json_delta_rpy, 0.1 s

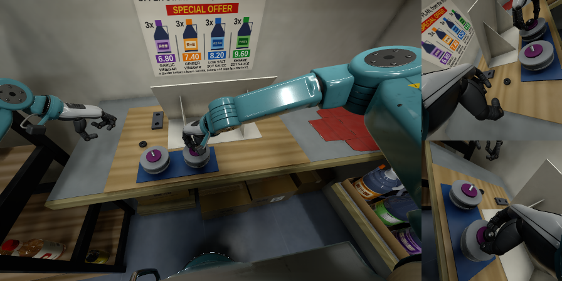R 470 -17 102, 0 -1 -100, 80 60 0, 37, tips 15 21 124, 24 73 125, 7 73 125. L 550 292 143, 0 0 -100, -64 77 0, 18, tips 17 -23 107, 17 -70 108, 6 -43 74. Base. Camera 130 -13 525, 65 -11 -75, -16 -99 0

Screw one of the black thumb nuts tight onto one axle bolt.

{"right": {"position": {"x": 0.4, "y": 0.1, "z": 0.2}, "rotation": {"roll": 0.1, "pitch": 0.0, "yaw": 7.1}}}
